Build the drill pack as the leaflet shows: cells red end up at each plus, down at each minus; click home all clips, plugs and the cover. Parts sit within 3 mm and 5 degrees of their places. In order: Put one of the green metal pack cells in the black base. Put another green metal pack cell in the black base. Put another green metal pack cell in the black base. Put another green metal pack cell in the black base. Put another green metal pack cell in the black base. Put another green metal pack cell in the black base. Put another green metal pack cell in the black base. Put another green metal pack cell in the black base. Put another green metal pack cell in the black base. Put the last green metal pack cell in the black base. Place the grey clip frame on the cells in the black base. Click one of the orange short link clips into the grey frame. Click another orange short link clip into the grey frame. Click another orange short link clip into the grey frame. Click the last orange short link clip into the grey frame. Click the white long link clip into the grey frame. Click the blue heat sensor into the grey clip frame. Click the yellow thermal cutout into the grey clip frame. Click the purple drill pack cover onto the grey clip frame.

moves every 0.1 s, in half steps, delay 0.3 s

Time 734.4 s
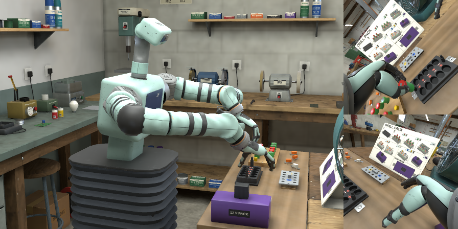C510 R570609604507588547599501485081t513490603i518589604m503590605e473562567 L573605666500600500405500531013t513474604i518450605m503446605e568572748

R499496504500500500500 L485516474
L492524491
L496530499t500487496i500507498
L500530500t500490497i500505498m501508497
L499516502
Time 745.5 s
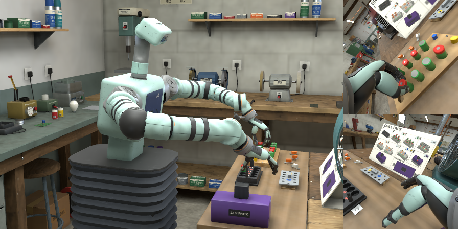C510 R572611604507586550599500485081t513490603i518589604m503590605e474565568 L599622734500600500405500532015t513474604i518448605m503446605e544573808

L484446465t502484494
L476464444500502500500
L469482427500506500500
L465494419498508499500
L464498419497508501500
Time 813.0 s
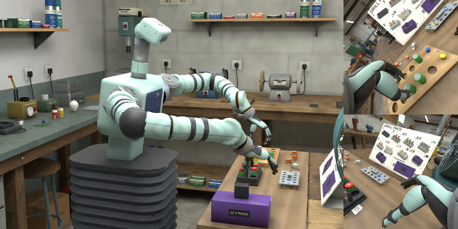C510 R572611604507586550599500485081t513490603i518589604m503590605e474565568 L596619724500600500405500531035t512484605i518437605m504437605e551561802

L497510501
L498508499
hold
hold
L497496501
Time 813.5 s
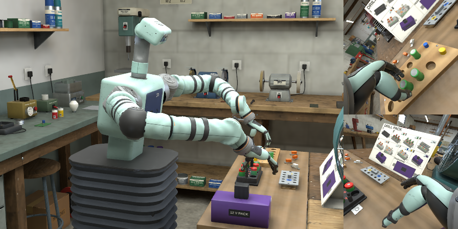C510 R572611604507586550599500485081t513490603i518589604m503590605e474565568 L596624724500600500405500531035t512484605i518437605m504437605e551563802

hold
Lt501494500i500504500m500505500
hold
Li500504500m500505500
Lt500495500i500504500m500505500
Lt500496500i500504500m500505500
Lt500496500i500504500m500505500
Lt500496500i500504500m500505500
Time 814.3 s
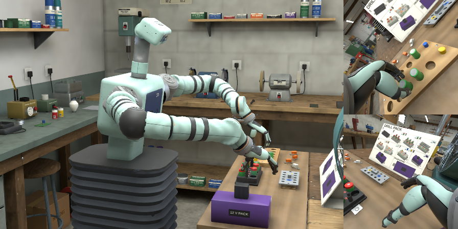C510 R572611604507586550599500485081t513490603i518589604m503590605e474565568 L596624724500600500405500531026t513479605i518441605m504442605e551564802

Lt500501500i500504500m500500499
Li500504500m500500499
Li500505500
Lt500497499i499500500
Lt500492498i500501499m500502500
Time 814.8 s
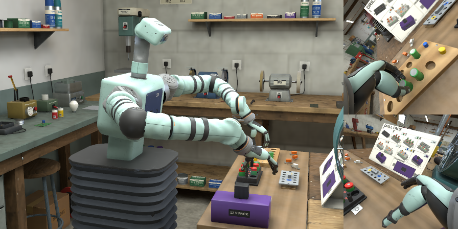C510 R572611604507586550599500485081t513490603i518589604m503590605e474565568 L596624724500600500405500531018t513476605i518446605m504446606e551564802

Lt500491498i500501499
Li500503499
Li500505499m500503499
L498498499t501492498m500504498
hold
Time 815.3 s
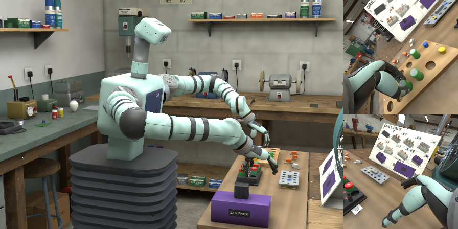C510 R572611604507586550599500485081t513490603i518589604m503590605e474565568 L596624724500600500405500531017t513475604i518447605m503446605e551564802

Li499505498
hold
hold
L498488499
L497478501t500491498
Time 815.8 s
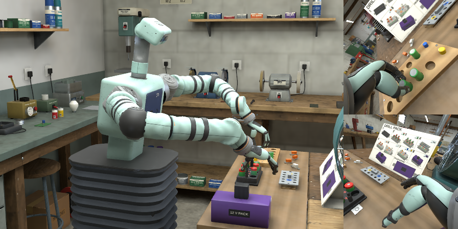C510 R572611604507586550599500485081t513490603i518589604m503590605e474565568 L596624724500600500405500531016t513475604i518448605m503446605e551564802

L497474501
L497470501t500490498
L498452499i500505499m500504499
L496436492t501490497
L490440472i500506498
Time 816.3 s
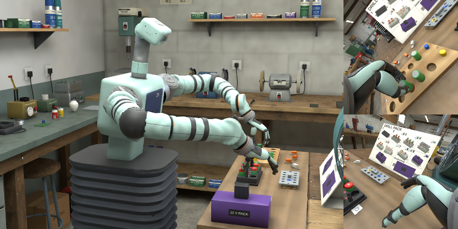C510 R572611604507586550599500485081t513490603i518589604m503590605e474565568 L596621724500600500405500531015t513475604i517448605m503446605e551562802

L485456451
L481476431m501505498
L477490415
L475496410503500499500t500489497i499506498
L473496409
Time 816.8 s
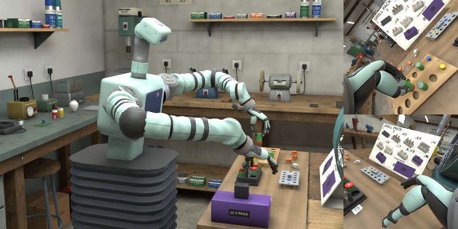C510 R572611604507586550599500485081t513490603i518589604m503590605e474565568 L594608718500600500405500531015t513475604i518448605m503446605e553557798

L473494409
L475494410i500506498
L475494410
L475492410501500498500
L475494410
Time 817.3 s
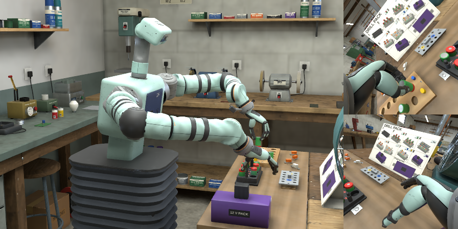C510 R572612604507586550599500485081t513490603i518589604m503590605e474565568 L588607693500600501405500531015t513475604i517448605m504446605e565559776

L475494410
L474494412
L475496416500500500500
L481504435
L488512458
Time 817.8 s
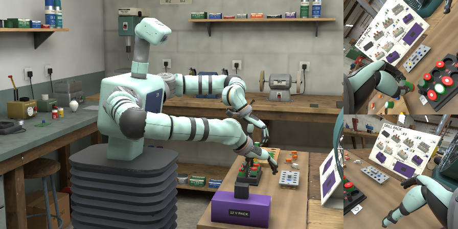C510 R572612604507586550599500485081t513490603i518589604m503590605e474565568 L582606667500600503405500531015t513475604i518449605m504446605e568559748

L494522481
L497526497
L497516501
hold
hold
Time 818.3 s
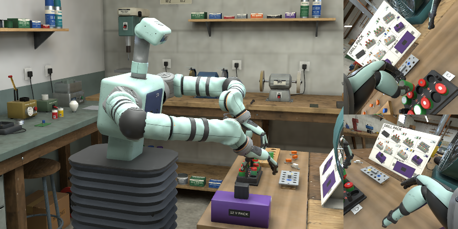C510 R572612604507586550599500485081t513490603i518589604m503590605e474565568 L578610651500600503405499531015t513475604i518449605m504446605e566561732

hold
hold
hold
L501496504
hold
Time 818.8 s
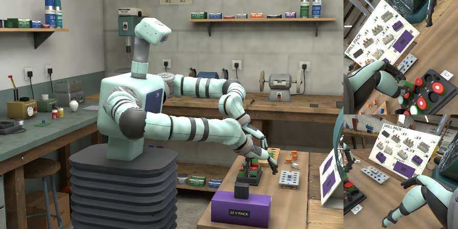C510 R572611604507586550599500485081t513490603i518589604m503590605e474565568 L578612651500600503405499531015t513475604i518449605m504446605e566562732

L499496504
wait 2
L497504503501500496500
L497512503
L497516503
L499518504501500498500t502489497m500506498
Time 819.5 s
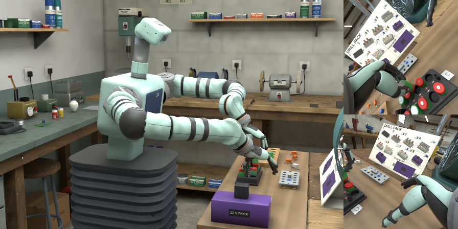C510 R572611604507586550599500485081t513490603i518589604m503590605e474565568 L578612651501600503405500531015t513475604i518449605m504446605e566562732

L499520504
L499518502
L499508502
hold
L497498503
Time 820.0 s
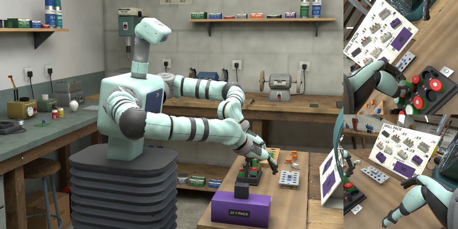C510 R572612604507586550599500485081t513490603i518589604m503590605e474565568 L578618651503600504405501531015t514475604i518449605m503447605e565565731

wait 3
Lt499489497
L497498501
L497502501
L499506502
L499508502
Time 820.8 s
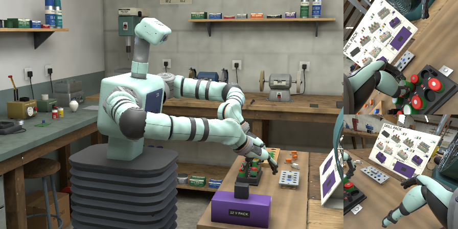C510 R572611604507586550599500485081t513490603i518589604m503590605e474565568 L578619651503600504405501531015t514475604i518449605m503447605e565566731

L499508504
L499506504
L499504504
L497502503
hold
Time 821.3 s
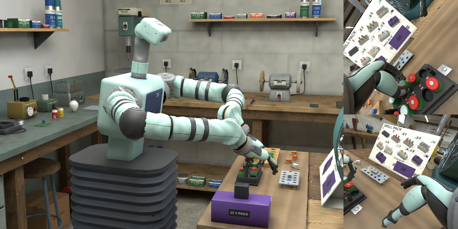C510 R572612604507586550599500485081t513490603i518589604m503590605e474565568 L578622651503600504405501531015t513475604i518449605m503447605e565568731

hold
L499496502
Lt500492498i500504499m500504498
Lt500497499i500501499m500501499
Lt500501500i500499500m500499500
Lt500501500i500499500m500499500
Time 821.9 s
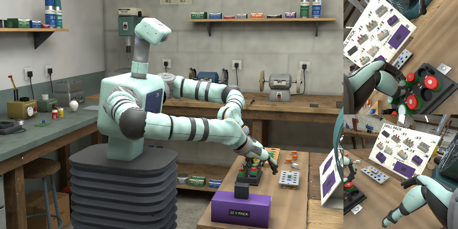C510 R572611604507586550599500485081t513490603i518589604m503590605e474565568 L578623651503600504405501531015t513475604i518449605m503447605e565569731

Lt500502500i500498500m500498500
hold
hold
L499490504
L499480502
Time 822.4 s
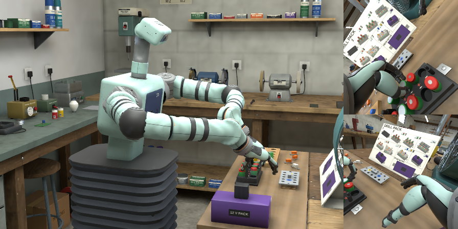C510 R572611604507586550599500485081t513490603i518589604m503590605e474565568 L578623651503600504405501531019t513477605i518447605m503445605e565569731

L499466502
L497456503i500499500
L497468503i500498501
hold
hold
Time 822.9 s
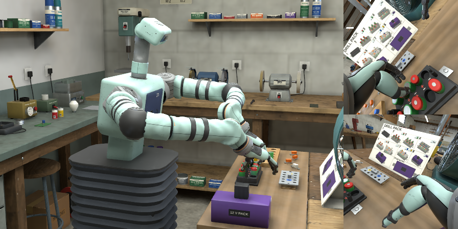C510 R572612604507586550599500485081t513490603i518589604m503590605e474565568 L578618651503600504405502531020t513478604i518446604m503444605e565566731

hold
hold
L505482525i500499500
L510472552t500502500i500498500m500498500
L516482575497500501500
L521498591t500503500i500498500m500497500
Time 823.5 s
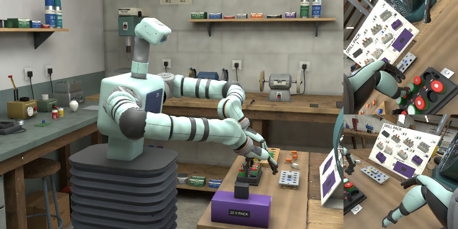C510 R572612604507586550599500485081t513490603i518589604m503590605e474565568 L578615652503600504405501531021t513478604i518444605m503444605e565564731

L521504595499500502500
L521504595499500502500t500502500i500497500m500497500
L521506595499500502500
L521506597499500502500t500502500i500497500m500498500
L520506599t500502500
